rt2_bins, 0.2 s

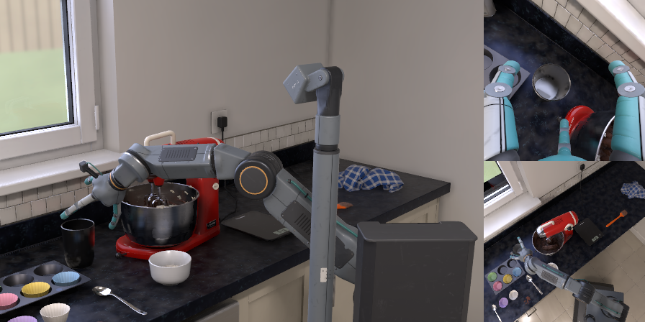R 382 735 172, 48 61 -63, 79 -62 0, 142, tips 0 -82 147, 71 41 147, -71 41 147. Camera -1340 380 773, 96 -3 -26, -3 -100 1

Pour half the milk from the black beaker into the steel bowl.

0 128 127 126 128 128 128 0 128 128 128 128 128 128 128 128 128
